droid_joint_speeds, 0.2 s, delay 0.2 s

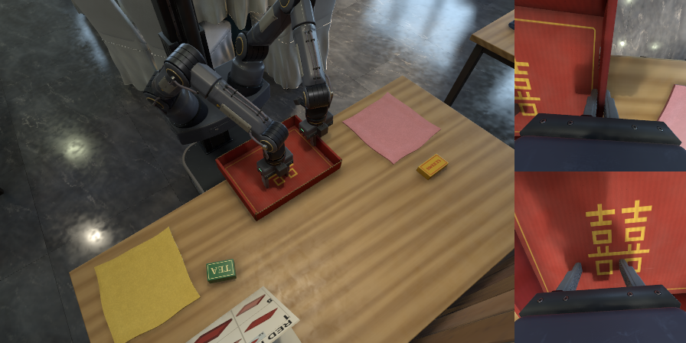R joints -27 54 -13 71 -10 62 24, 560 -47 795, 1 0 -100, 2 100 0, 70. L joints -9 40 2 88 -29 60 26, 519 159 803, 2 6 -100, 2 100 6, 11. Torso joints 379. Base. Camera 1035 -358 1706, -49 25 -83, 56 83 -8

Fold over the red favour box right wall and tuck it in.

[0.00, 0.00, 0.00, 0.00, 0.00, 0.00, 0.00, 0.37, 0.01, 0.02, -0.01, 0.01, -0.01, -0.03, 0.01, 0.94, 0.000, 0.000, 0.000, 0.00]
